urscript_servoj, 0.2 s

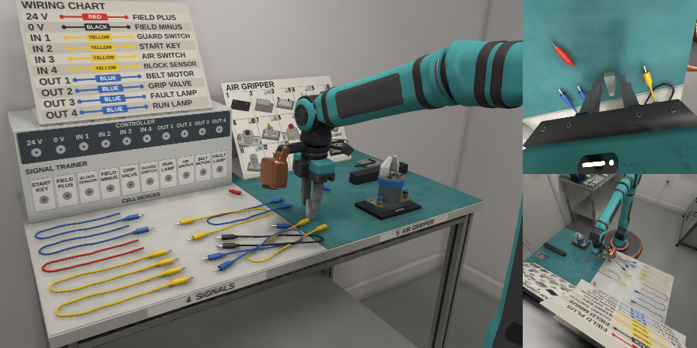R joints -21 -4 114 0 69 -87, 563 195 38, 0 0 -100, -95 -32 0, 32. Base. Camera -397 497 485, 92 -17 -35, -17 -98 2
servoj([-0.3712, -0.0626, 1.9977, 0.0002, 1.2048, -1.5216])
rq_move(180)
set_base([0.000, 0.000, 0.0000])

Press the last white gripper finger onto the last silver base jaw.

servoj([-0.3706, -0.0553, 2.0230, 0.0007, 1.1699, -1.5225])
